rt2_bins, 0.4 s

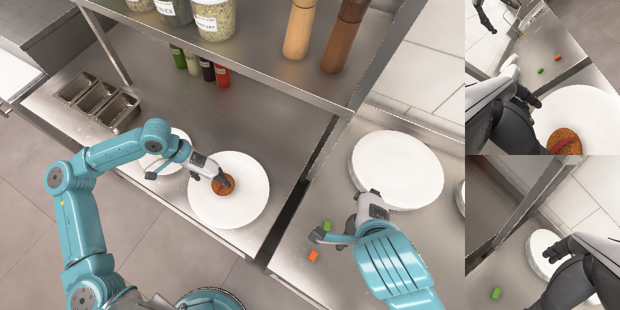R 544 -159 258, 0 0 -100, 100 0 0, 96, tips 15 -12 123, 21 106 124, 4 106 125. L 500 192 118, 3 -9 -99, -29 95 -10, 55, tips 15 0 124, 15 -97 125, 7 -43 74. Camera 325 -32 805, 36 28 -89, 54 -84 -5

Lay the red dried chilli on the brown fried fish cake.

0 128 128 128 128 128 128 0 128 128 128 128 128 128 128 128 128 117 129 142 121 127 128 64 128 132 127 128 123 127 128 128 128
